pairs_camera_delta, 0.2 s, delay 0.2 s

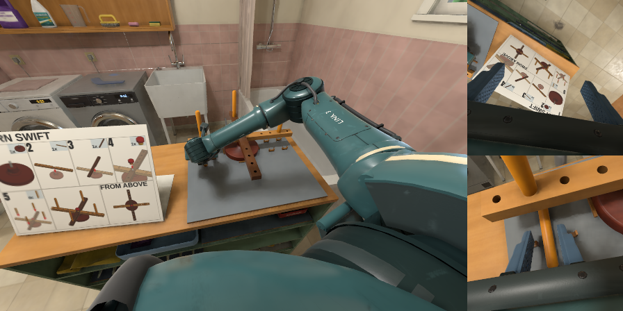R -122 -8 651, -10 3 99, 99 -9 10, 34. L -351 -62 69, 0 73 69, -87 34 -36, 110. Base. Head -29 43. Camera 493, 0 -73 -69

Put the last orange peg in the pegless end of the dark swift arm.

R: position x=-3 y=+0 z=+37 | L: position x=+0 y=+0 z=+0 | base forward=+0 left=+0 turn_left=+0.0
